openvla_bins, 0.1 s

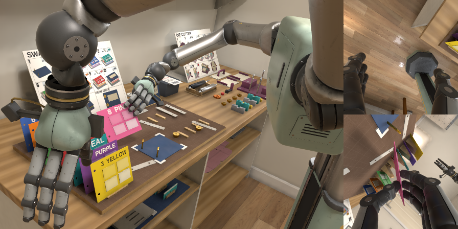R -146 -19 1093, -35 65 -67, 65 -35 -68, 0, tips 0 -9 144, 23 7 146, 0 7 147, -23 6 146. L -170 112 507, -14 89 43, 16 -41 90, 126, tips 0 76 145, 23 -74 147, 0 -74 147, -23 -74 147. Base. Camera 610, 14 -89 -43

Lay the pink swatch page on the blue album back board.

147 132 134 110 138 102 0 128 128 128 128 128 128 128 128 128 128 128 128 128 128 128 128 128 128 255 128 128 128 128 128 128 128 128 128 128 128 128 128 128 128
